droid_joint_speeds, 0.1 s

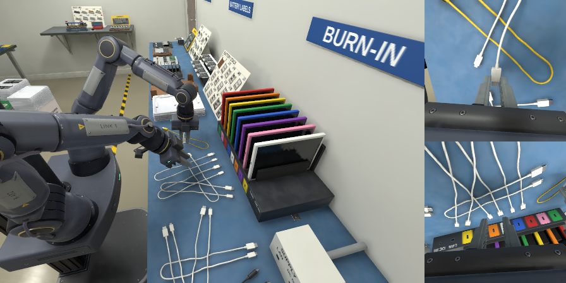R joints -6 16 23 119 -64 33 75, 471 -80 103, 58 14 -80, 1 98 17, 24. L joints -10 38 13 85 -26 73 -61, 481 95 53, -11 1 -99, 99 -8 -11, 15. Torso joints 402. Base. Camera 432 -585 607, 20 74 -64, 97 -24 1

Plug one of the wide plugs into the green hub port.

[0.00, 0.00, 0.00, 0.00, 0.00, 0.00, 0.00, 0.78, 0.03, 0.12, -0.08, -0.30, 0.22, 0.27, 0.29, 0.88, 0.000, 0.000, 0.000, 0.00]
